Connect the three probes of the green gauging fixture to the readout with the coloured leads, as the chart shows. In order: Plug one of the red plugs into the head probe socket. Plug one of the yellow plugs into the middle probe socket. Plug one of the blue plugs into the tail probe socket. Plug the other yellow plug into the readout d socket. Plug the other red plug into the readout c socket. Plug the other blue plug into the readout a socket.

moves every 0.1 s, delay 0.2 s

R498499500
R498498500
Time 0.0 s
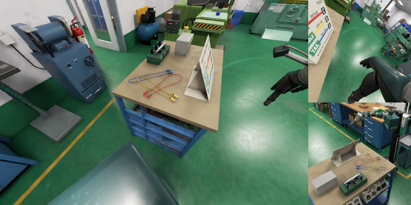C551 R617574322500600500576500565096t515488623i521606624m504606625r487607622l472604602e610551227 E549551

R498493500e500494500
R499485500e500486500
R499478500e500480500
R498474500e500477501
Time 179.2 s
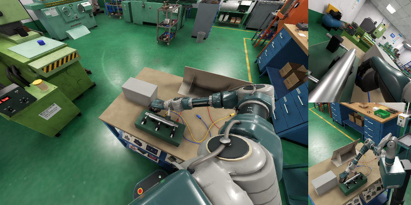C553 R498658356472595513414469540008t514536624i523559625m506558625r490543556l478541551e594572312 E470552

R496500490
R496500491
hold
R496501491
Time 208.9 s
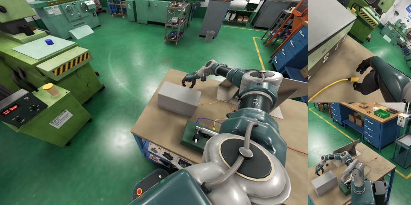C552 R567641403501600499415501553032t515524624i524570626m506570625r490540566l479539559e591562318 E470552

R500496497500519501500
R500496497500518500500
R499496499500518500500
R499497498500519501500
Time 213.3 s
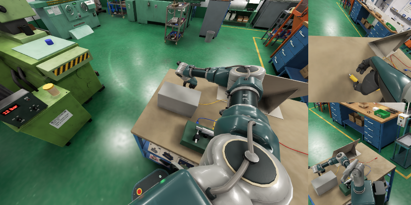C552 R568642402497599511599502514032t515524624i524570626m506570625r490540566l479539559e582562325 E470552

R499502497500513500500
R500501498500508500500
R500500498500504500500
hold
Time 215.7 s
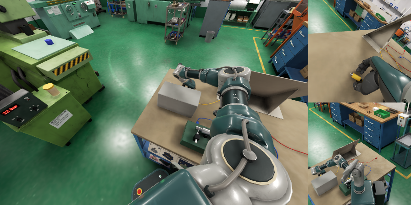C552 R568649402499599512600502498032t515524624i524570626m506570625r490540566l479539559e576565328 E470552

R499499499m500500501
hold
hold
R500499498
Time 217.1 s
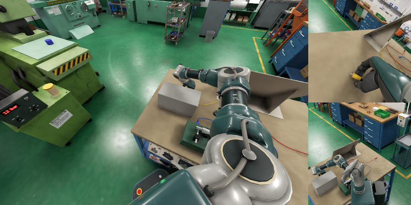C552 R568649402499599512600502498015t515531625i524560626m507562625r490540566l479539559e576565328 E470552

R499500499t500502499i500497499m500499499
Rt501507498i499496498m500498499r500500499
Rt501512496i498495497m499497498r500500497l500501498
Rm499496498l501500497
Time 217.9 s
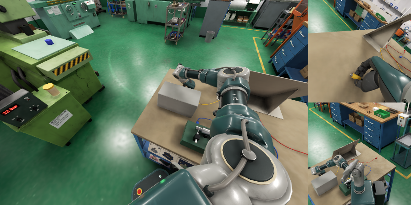C552 R568649402499599512600502498010t515533624i524557626m506559625r490540562l479539556e576565328 E470552

hold
Rr500501497l500501498
hold
R500498498t502513496i498492498m499494498r500501498l500501498
R500493499500499500500t502516495i498491497m499493497r500501498
R500488499500496500500t502517494l500501499
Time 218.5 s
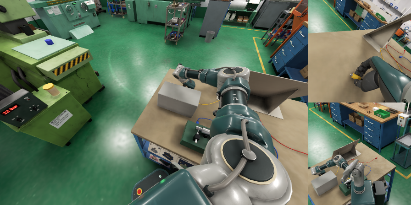C552 R568649402499599512600502498010t515533625i524557626m506559625r490541558l479540553e576565328 E470552

R498483500501491500500i498490496m500492497r500501499l500501499
R497483500501486500500r499501499
R496487501500482500500
R496490502500481500500
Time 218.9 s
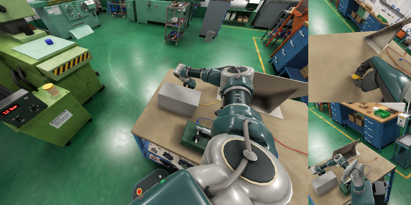C552 R567645402498599512600502504009t515534624i524557626m506559625r490542556l478542551e579563327 E470552

R496493502500481500500
R495494502501481500500
R496495503501481499500
R496495503501481499500
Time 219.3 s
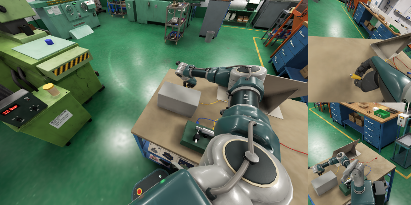C552 R566641403495599511596502529009t515533624i524557626m506558625r490543556l478542551e584561324 E470552

R496496503500481500500
R496496503500481500500
R495497503501481500500
R495498503501481500500
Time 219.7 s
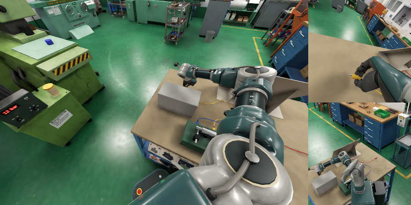C552 R564639405492599510583501556009t515533624i524557626m506558625r490543556l478542551e589560320 E470552

R495498502501481500500
R494498502500481500500e505496496
R494498502500481500500
R494498503501481500500
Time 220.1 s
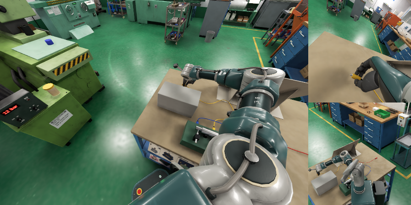C552 R562639407490599508564500577009t515533624i524557626m506558625r490543556l478542551e592559317 E470552

R494499502501481500500
R494499502500481500500
R493499502500481500500
R492499501500481500500
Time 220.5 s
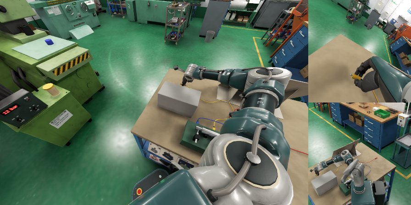C552 R560639408489599506544500590009t515533624i524557626m506558625r490543556l478542551e593558316 E470552

R491499500500481500500
R490499500500481501500
R490500501500481501500
R490500501501481500500i498491497
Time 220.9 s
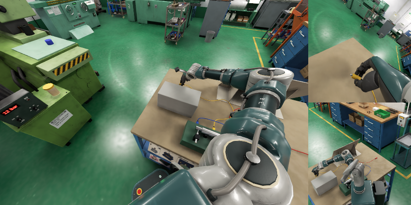C552 R556639409488599502518500598009t515533624i524557626m506558625r490543556l478542551e594558316 E470552

R491499501501481500500
R491499500500481500500
R491499501500481500500
R490499500501481500500
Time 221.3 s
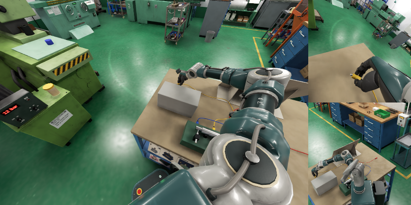C552 R553639410487599499492500600009t515533624i524557626m506558625r490543556l478542551e593559316 E470552

R489499500501481500500e490504509
R489499500500481500500
R489498501500480500500
R490499499500480500500
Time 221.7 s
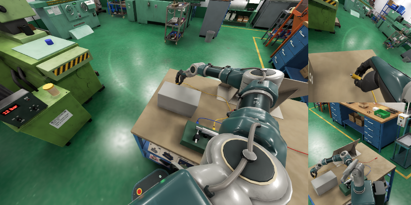C552 R549640411488599496466500594009t515533624i524557626m506558625r490543556l478542551e590560319 E470552

R490499499501481500500
R490499498501481500500
R489500497501480500500
R489501496500480500500
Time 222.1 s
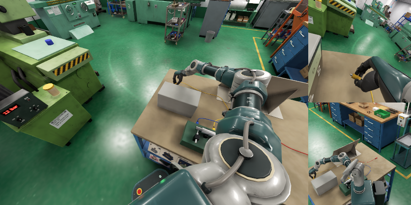C552 R545640412489599493442500581009t515534624i524557626m506558625r490543556l478542551e586564322 E470552

R488502495500481500500
R488502495500482500500
R491501495500485499500
R493501496500489499500
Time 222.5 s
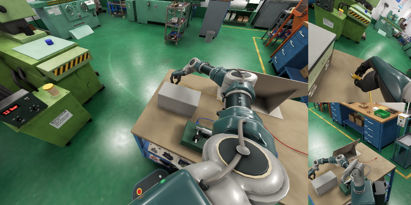C552 R540641411492599490420499559009t515534624i524557626m506558625r490543556l478542551e577569327 E470552

hold
R498499497
hold
hold
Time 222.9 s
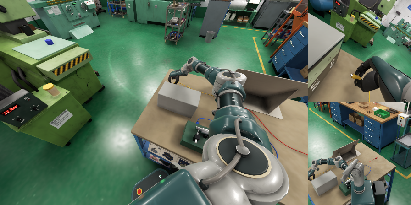C552 R538642410494599489413500549009t515534624i524557626m506558625r490543556l478542551e574570328 E470552

R499499495
R497499492
R495499488
R494499485
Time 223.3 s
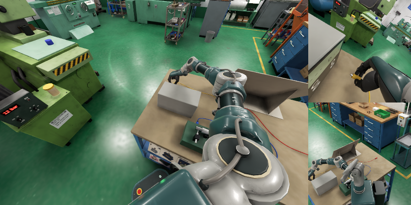C552 R538641409494599489413500549009t515534624i524557626m506558625r490543556l478542551e575570328 E470552

R493499484
R493499484501499500500e511494495
R493498484
R493498484
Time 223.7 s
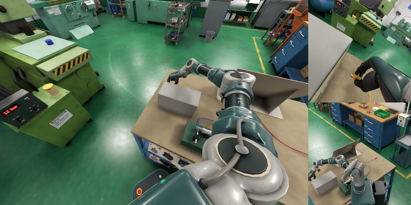C552 R536642405494599489413500549009t515534624i524557626m506558625r490543556l478542551e580568325 E470552

R494498486
R495499489
hold
hold
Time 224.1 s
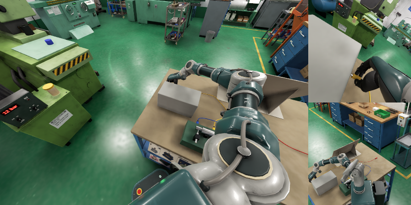C552 R533641399494599490412500548009t515534624i524557626m506558625r490543556l478542551e585565322 E470552

hold
hold
hold
R498499497
R497499496
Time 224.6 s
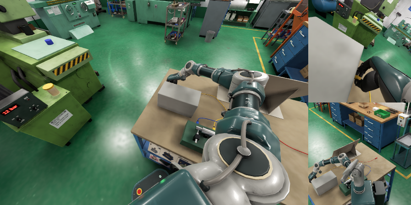C552 R533641398494599490412499548009t515534624i524557626m506558625r490543556l478542551e586565322 E470552

R497499496499501499500
R497498496
R497498496500500500500
R498498496
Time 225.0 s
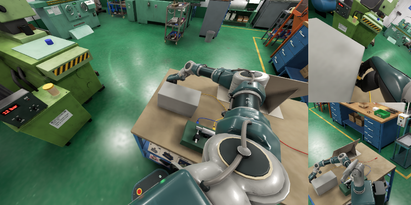C552 R532641397495599489413501549009t515534624i524557626m506558625r490543556l478542551e586565322 E470552

R499499496
R498499495
R498499495
R498499495
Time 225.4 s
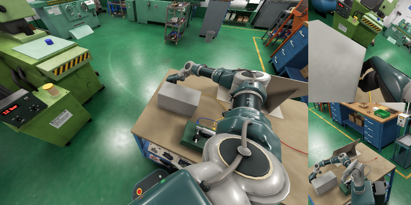C552 R531641396494599489413500549009t515534624i524557626m506558625r490543556l478542551e586564321 E470552

R498499496
R498499495
R497499495
R499499499
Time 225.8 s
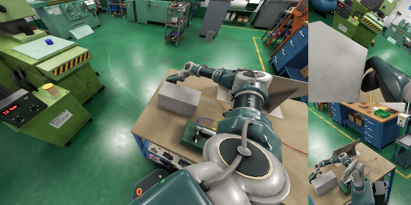C552 R531641395494599490413500549009t514534624i524557626m506558625r490543556l478542551e587564321 E470552

R500499500
hold
Rt504517495m499492496
hold
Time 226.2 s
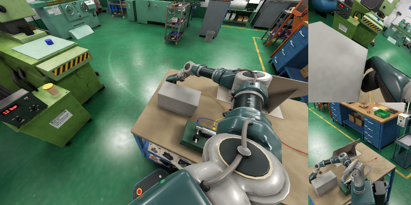C552 R531640395494599489413500549009t514533624i523556626m506558625r490543556l478542551e587564321 E470552

hold
Rt505522492i498489496m499490495
R499500498t505524491i498488495m500489494
hold
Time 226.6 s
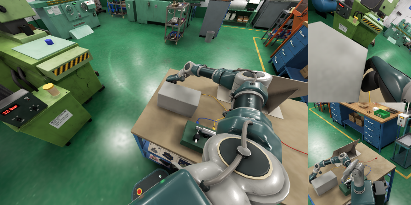C552 R531640395494599489413500549009t514533625i523556626m506558625r490543556l478542551e587564321 E470552

R498500497
R498499496
R499499495
R499499495
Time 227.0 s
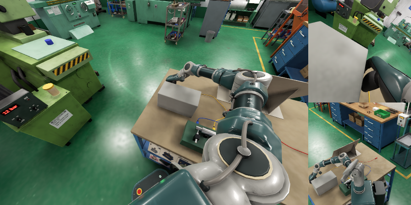C552 R530641395494599489413500549008t514533625i524555625m507557625r490543556l478542551e587564321 E470552

hold
R499500495
hold
hold
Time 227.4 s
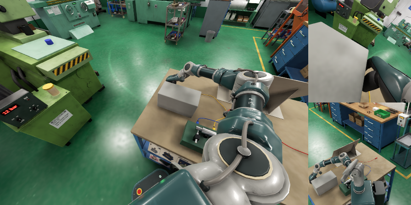C553 R530640394494599490413500549008t514533625i524555625m507557625r490543556l478542551e588564320 E470552

hold
Rt506524491
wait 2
Rt507527489i497487495m498488494
R498500495t507528488
hold
R498500495
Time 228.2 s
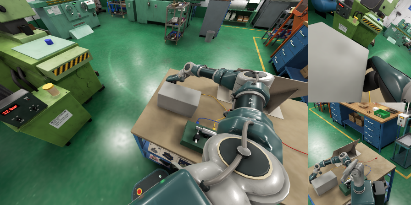C553 R530640394494599490413500549008t514533624i524555625m507557625r490543556l478542551e588564320 E470552

R497500494
hold
R496500493
hold
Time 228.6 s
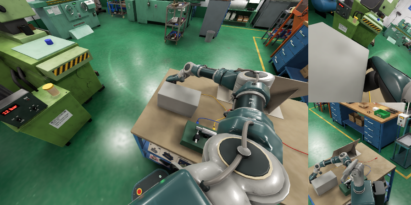C553 R530640394494599490413500549008t514534624i524556626m506558625r490543556l478542551e588564320 E470552

R496500493
R496500492
hold
hold
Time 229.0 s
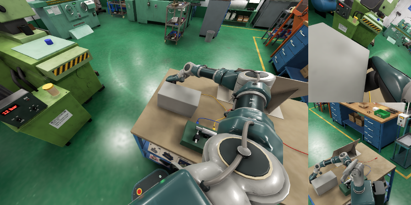C553 R530640393494599490413500549008t514534624i524555626m506558625r490543556l478542551e588563319 E470552

Rt509530487i496485493m499486493
R496501492t509531486i496484493
Rt510531486
R496501491
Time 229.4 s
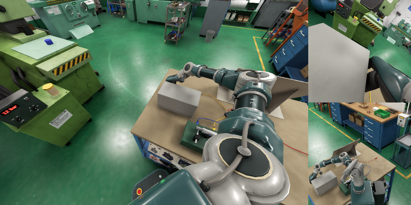C553 R530640393494599490413500549008t513534624i523555626m506558625r490543556l478542551e589563319 E470552

R496501491
R495501492
R495501492
hold
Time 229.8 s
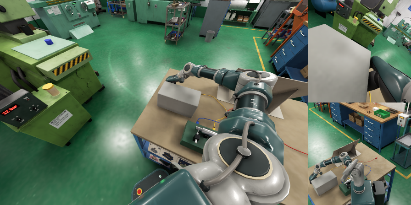C553 R529640392494599490413500549008t514534624i523555626m506558625r490543556l478542551e589563319 E470552

R495501491
R495501490
hold
Rt505531486
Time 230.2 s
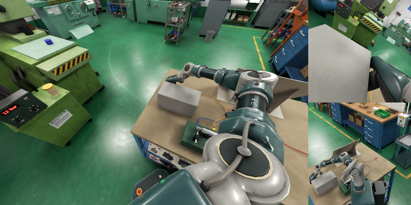C553 R529640392494599491413500549008t513534624i523555626m506557625r490543556l478542551e589563318 E470552

hold
hold
hold
R496502493
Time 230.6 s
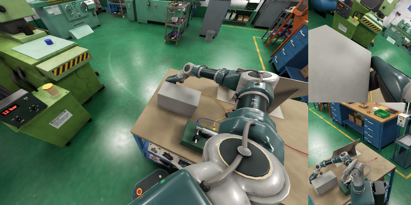C553 R529640392494599491413500549007t511534624i523555626m506558625r490543556l478542551e589563318 E470552

R497501495t508528489i498486494m499488494
R498501497t508525490i498488495m499489495
R498502499t508524491m500490495
R499502500t507523492i497490496
R499501502t507522492m500491496
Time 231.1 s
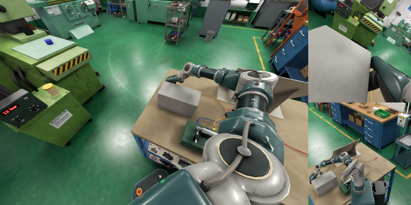C553 R529640392494599490413500549007t512534624i525555625m505557625r490543556l478542551e589563319 E470552

R500501503t506522492
R500501504t505522492i498491496m499492496
Rt505521492
hold
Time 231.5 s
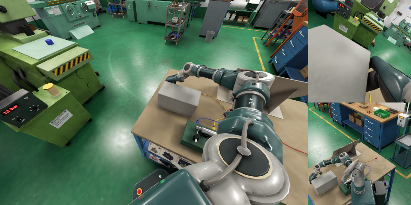C552 R530640394494599489412500548008t513533624i524555625m506557625r490543556l478542551e588564321 E470552

hold
hold
hold
R499499499500500500500t503521493m499493497
hold
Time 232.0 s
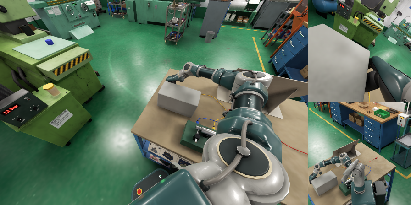C552 R530640394494599489412500548008t514533624i524554625m506557624r490543556l478542551e587564321 E470552

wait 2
Rt502513496i499495498m500496498
Rt500502500i500499500m500499500
Rt500499500i500501500m500501500
Rt500499500i500502500m500502500
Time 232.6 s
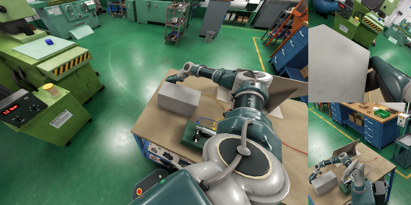C552 R529640394494599488412501548009t514532625i524555625m506557625r490543556l478542551e587564321 E470552

Rt500499500i500503500m500503500
Rt500499499i500503500m500503500
Rt500494499i500509500m500507500r500499502l500499502
R500499498t501491499i500512500m500509500r500499504l500499503
Rt501494500m500508501r501497505l501498506
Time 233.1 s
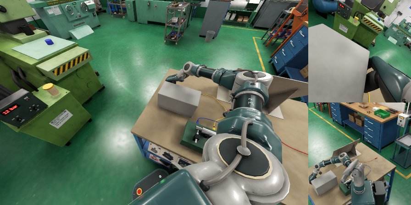C552 R530640394494599489412501548015t514529625i524558625m506560625r490543556l478542551e587564321 E470552

Rt501498500i499506500r500499506l500499504
Rt500501500r500500504l500500503
Rt500502500r500501503l500500502
Rr500500502
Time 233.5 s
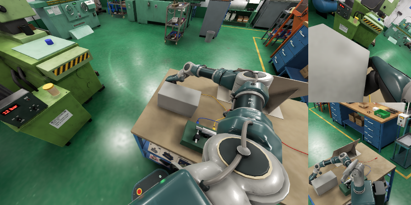C552 R530640394494599489412500548032t515522624i524570625m506569626r490540562l478540556e588564320 E470552

Rr500500502
R500498500l501500501
R502494502r500500501
R504489505500501501500
R507484509l500499501
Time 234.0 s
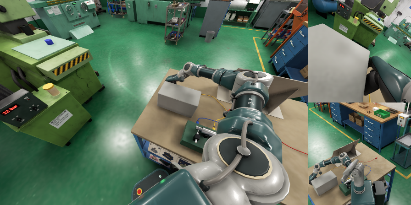C552 R530640394494599489412501548031t515524624i523570625m506569626r490541565l478540558e588564320 E470552

R509483512
R509483513
R510485513
R511487514
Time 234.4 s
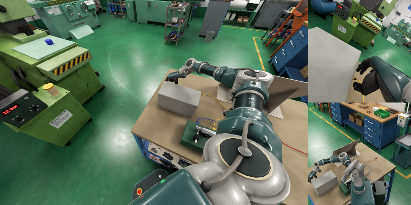C552 R533635398493599489413500549031t515524624i523570625m506569626r490540566l479539559e587563321 E470552

R514489513
R517492510
R521494505500501500500
R523496501500502500500
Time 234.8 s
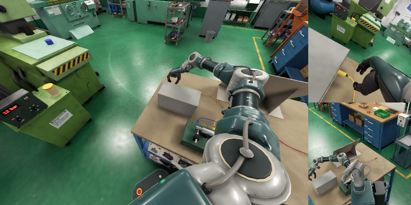C552 R538630404493599488413500549031t515524624i523570625m506569626r490540566l479539559e584563323 E470552

R523498499500503500500
R518499498
R512499497
hold
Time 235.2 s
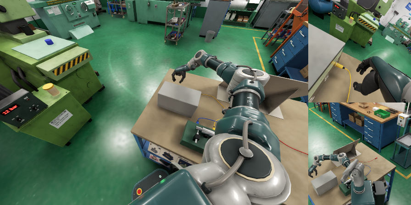C552 R546629406493599488414500551031t515524624i523570625m506569626r490540566l479539559e585563323 E470552

R501499498
hold
hold
hold
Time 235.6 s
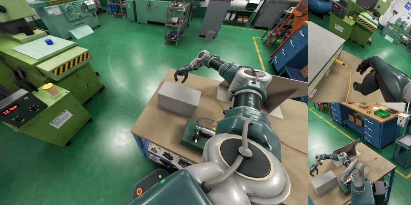C552 R550629406493599488414500552031t515524624i523570625m506569626r490540566l479539559e586563322 E470552

hold
R499499497
hold
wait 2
R506496493501501499500
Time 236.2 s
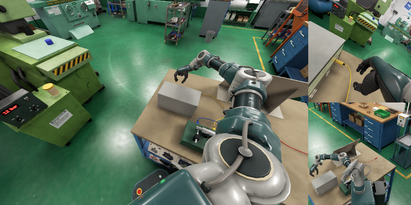C552 R550629405493599488414500552031t515524624i523570625m506569626r490540566l479539559e586563322 E470552

R514493488502502498500
R525489480503502498500
R531487475504502498500
R535486472503502498500
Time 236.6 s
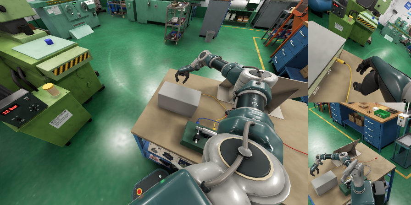C553 R553628403494599490415500553031t515524624i523570625m506569626r490540566l479539559e590562319 E470552

R534487471503501498500
R533489470
R533492469501500499500
R534494467
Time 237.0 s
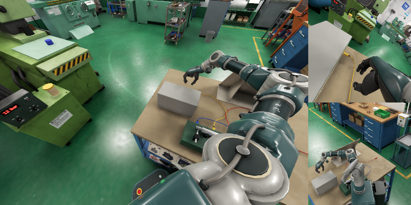C552 R566623394497600495416500555031t515524624i523570625m506569626r490540566l479539559e602556307 E470552

R534495467500499500500e516489472
R533495467500496500500
R530496466500494500500
R527497463500492500500
